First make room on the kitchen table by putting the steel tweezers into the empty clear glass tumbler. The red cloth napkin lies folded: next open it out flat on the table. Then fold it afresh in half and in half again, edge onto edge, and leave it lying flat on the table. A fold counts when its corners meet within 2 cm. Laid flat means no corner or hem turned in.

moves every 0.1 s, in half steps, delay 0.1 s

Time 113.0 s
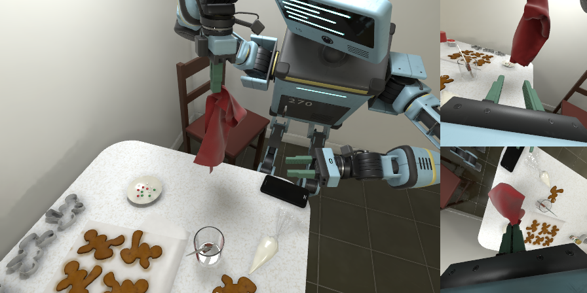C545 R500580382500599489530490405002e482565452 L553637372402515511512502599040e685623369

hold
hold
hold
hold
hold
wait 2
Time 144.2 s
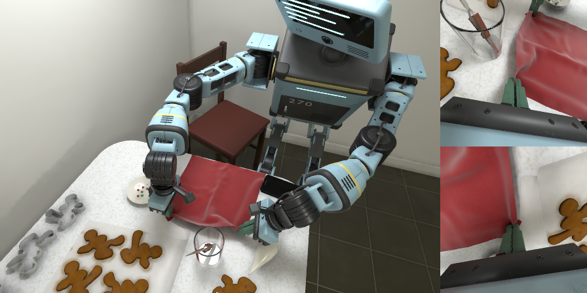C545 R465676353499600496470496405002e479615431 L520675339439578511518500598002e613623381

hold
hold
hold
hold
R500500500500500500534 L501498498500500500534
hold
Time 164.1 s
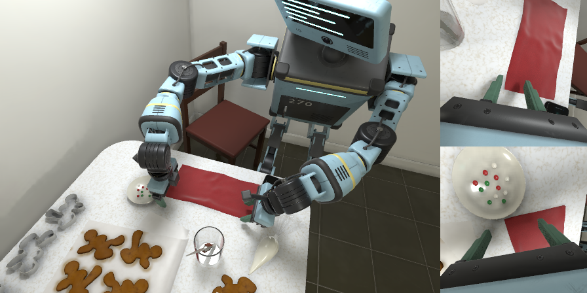C545 R464671373505598519528481594098e473606438 L527671355459586530528481594044e614618379

R531460498498538506500 L531450495495500503500
R546476505496556507500 L534464500493500505500
R556492509493566508500 L533482507493500508500
R560502510493572508500e484486531 L531494510493500508500e564484471
R562504511493574508500e489482525 L531496510492500506500
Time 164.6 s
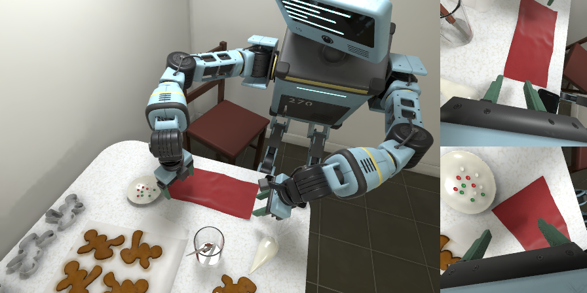C545 R476666374506599511572488568098e470601445 L535663355454586524528488595044e632612370

R562504511493574508500 L531496510491500508500
R559504511492574509500 L531496513492500509500
R559504511493572508500 L531494513493502508500
R559506511493572508500e502482504 L529494512493502508500
R552516510495566506500 L523496510493500505500
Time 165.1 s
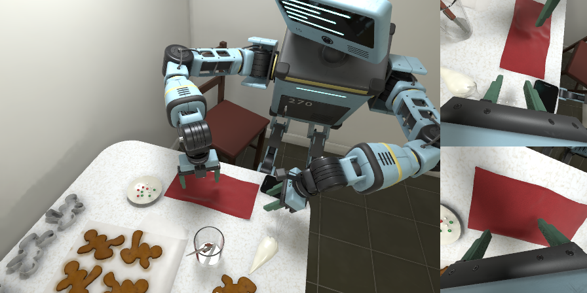C545 R492667378502600501600498507098e468597449 L543662359448583518530498595044e647609366

R543526508496556505500 L516498506495500503500
R532536506499542502500 L507500504
R521540503500530500500
R511530502500518500500 L500500500
hold
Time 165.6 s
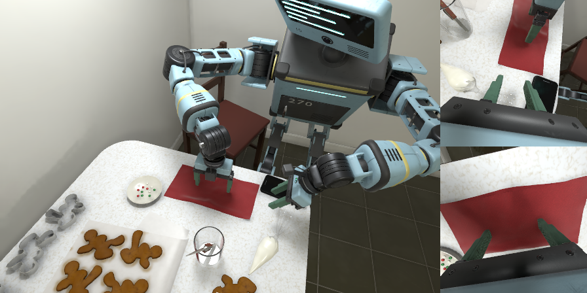C545 R500675379499600499596500471098e469599446 L546662360447583516530501596044e650608366

hold
R500500500
hold
R500504500
R500510500
R500512500
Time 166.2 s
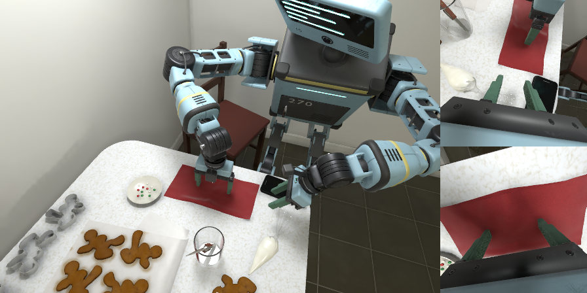C545 R500677379500600499596500471098e469599446 L546662360447583516530500595044e650608366

R500508500
R500504500
R500504500
hold
hold
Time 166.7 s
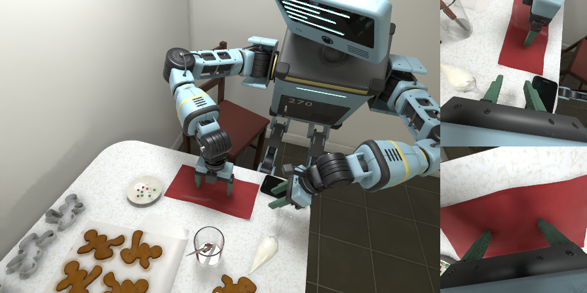C545 R500678379500600499596500471098e469600446 L546662360447583516530500595044e650608366

R497502500500498500500
R497502500501486498500
R494502500503474500500
R493504499502468501500
R493504499500466500500
R493504502500464500500
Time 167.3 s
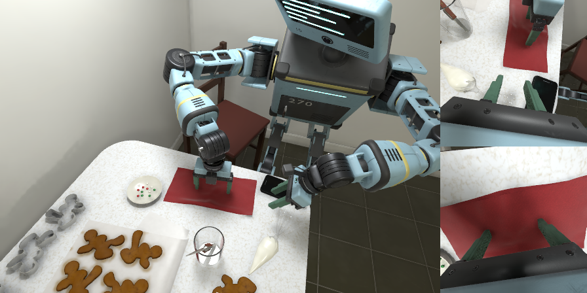C545 R499678379500600500600500490098e469601446 L546662360447583516530500595044e650608366

R494504500500464500500
R493504499500464500500
R493504499502464501500
R496504499502464501500
R498504499500464500500
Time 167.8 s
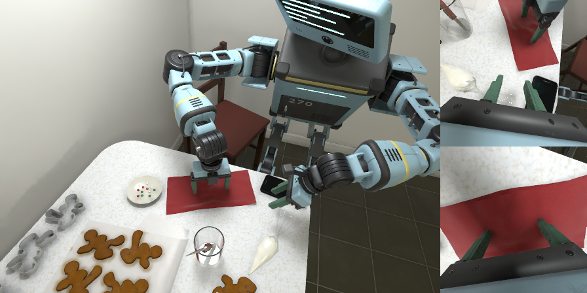C545 R497678379500600500597500523098e469602447 L546662360447583516530500595044e650608366

R501504498500464500500
R503504497500464500500
R507504495500464500500
R510504495500464500500
R512504495500464500500
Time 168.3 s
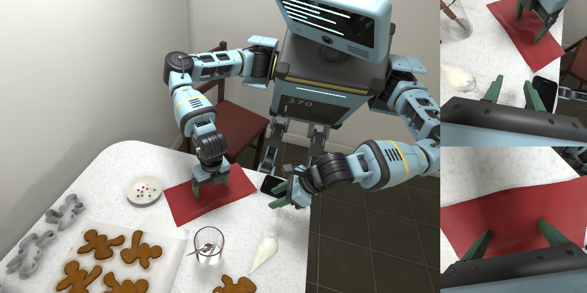C545 R498678378500600500584500554098e469604446 L546662360447583516530500595044e650608366

R514504493500464500500
R518504492502464501500
R522504490502464501500
R526504488500464500500
R528504489500464500500
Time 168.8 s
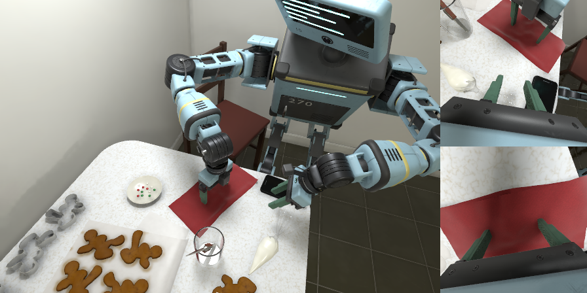C545 R503678376499600500562500578098e471604442 L546662360447583516530500595044e650608366

R528504489500464500500
R528504489500464500500
R526504488500466500500
R522504490500472500500
R512504495
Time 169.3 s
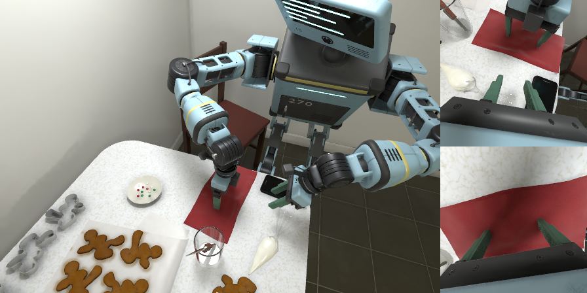C545 R509678373499600500534500594098e474605438 L546662360447583516530500595044e650608366

hold
hold
R501488498 L484508507500502497500
R497474500 L463518516500506494500
R484474507498500499500 L446528522498506490500
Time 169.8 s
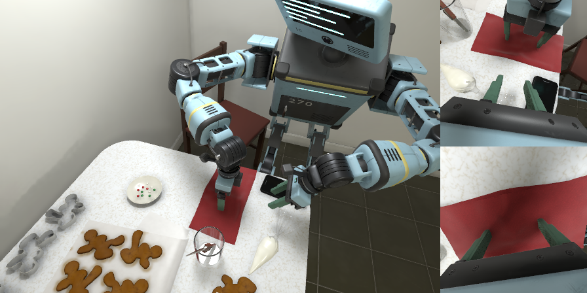C545 R510676372499600500531500595098e474604438 L543663361448584517531500595044e645609366

R470486514 L439532524495502488500
R460498519500502497500e481494531 L435536526493500486500
R460504519 L438538526496500486500
R466504515500502500500 L448532521496500489500
R473504513 L462522517497500492500
